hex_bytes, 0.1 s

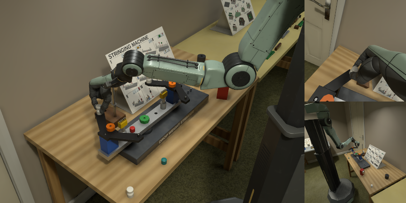R -197 700 913, -15 98 -9, -74 -5 67, 4, tips 21 39 148, 21 71 149, 8 54 76, -14 51 67. Base. Camera 895, 0 59 81, 100 -1 0

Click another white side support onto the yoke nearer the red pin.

7FF80080A800800800FFF800800800800800800800800800800800800800800800
